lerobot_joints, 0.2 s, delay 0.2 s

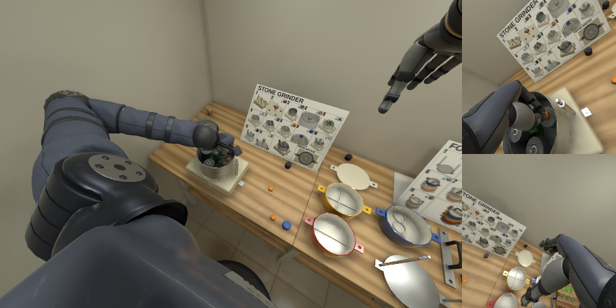R joints 105 15 -72 91 -111 101 -110, 549 2 517, 0 0 -100, 100 0 0, 96, tips 15 -12 123, 21 106 124, 4 106 125, -13 107 122, -28 104 102. L joints 39 80 -69 129 26 -60 79, 428 338 159, 0 0 -100, -98 -21 0, 0, tips 15 -40 124, 18 -51 125, 6 -43 69, -10 -41 62, -22 -40 55. Torso joints 806. Base. Head 40 52. Camera 108 49 711, 48 40 -78, 64 -77 0
{"right_j1.pos": 105.1, "right_j2.pos": 15.3, "right_j3.pos": -72.1, "right_j4.pos": 90.9, "right_j5.pos": -111.4, "right_j6.pos": 101.4, "right_j7.pos": -109.9, "right_grip.pos": 100, "right_thumb_x.pos": 14.9, "right_thumb_y.pos": -12.0, "right_thumb_z.pos": 123.1, "right_index_x.pos": 21.1, "right_index_y.pos": 105.7, "right_index_z.pos": 124.2, "right_middle_x.pos": 3.9, "right_middle_y.pos": 106.2, "right_middle_z.pos": 125.3, "right_ring_x.pos": -12.6, "right_ring_y.pos": 106.7, "right_ring_z.pos": 121.6, "right_little_x.pos": -28.2, "right_little_y.pos": 104.4, "right_little_z.pos": 102.2, "left_j1.pos": 38.9, "left_j2.pos": 80.4, "left_j3.pos": -68.6, "left_j4.pos": 128.8, "left_j5.pos": 26.5, "left_j6.pos": -59.8, "left_j7.pos": 79.0, "left_grip.pos": 0, "left_thumb_x.pos": 15.1, "left_thumb_y.pos": -40.2, "left_thumb_z.pos": 124.2, "left_index_x.pos": 17.7, "left_index_y.pos": -50.7, "left_index_z.pos": 125.5, "left_middle_x.pos": 6.2, "left_middle_y.pos": -43.5, "left_middle_z.pos": 68.8, "left_ring_x.pos": -9.9, "left_ring_y.pos": -40.9, "left_ring_z.pos": 61.6, "left_little_x.pos": -21.6, "left_little_y.pos": -39.9, "left_little_z.pos": 55.4, "t1.pos": 806.0, "forward.pos": 0.0, "left.pos": 0.0, "turn_left.pos": 0.0, "pan.pos": 40.0, "tilt.pos": 51.6}

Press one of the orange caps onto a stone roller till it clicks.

{"right_j1.pos": 105.0, "right_j2.pos": 15.0, "right_j3.pos": -72.2, "right_j4.pos": 90.5, "right_j5.pos": -111.5, "right_j6.pos": 101.2, "right_j7.pos": -110.0, "right_grip.pos": 100, "right_thumb_x.pos": 14.9, "right_thumb_y.pos": -11.9, "right_thumb_z.pos": 123.1, "right_index_x.pos": 21.1, "right_index_y.pos": 105.6, "right_index_z.pos": 124.3, "right_middle_x.pos": 3.9, "right_middle_y.pos": 106.2, "right_middle_z.pos": 125.3, "right_ring_x.pos": -12.6, "right_ring_y.pos": 106.7, "right_ring_z.pos": 121.6, "right_little_x.pos": -28.2, "right_little_y.pos": 104.3, "right_little_z.pos": 102.2, "left_j1.pos": 38.0, "left_j2.pos": 79.7, "left_j3.pos": -69.1, "left_j4.pos": 127.8, "left_j5.pos": 25.1, "left_j6.pos": -59.0, "left_j7.pos": 79.6, "left_grip.pos": 0, "left_thumb_x.pos": 16.0, "left_thumb_y.pos": -47.4, "left_thumb_z.pos": 121.8, "left_index_x.pos": 18.5, "left_index_y.pos": -43.2, "left_index_z.pos": 122.7, "left_middle_x.pos": 6.2, "left_middle_y.pos": -43.5, "left_middle_z.pos": 68.7, "left_ring_x.pos": -10.0, "left_ring_y.pos": -41.1, "left_ring_z.pos": 61.6, "left_little_x.pos": -21.4, "left_little_y.pos": -39.9, "left_little_z.pos": 55.3, "t1.pos": 805.9, "forward.pos": -0.1, "left.pos": 0.0, "turn_left.pos": 0.0, "pan.pos": 39.9, "tilt.pos": 51.6}
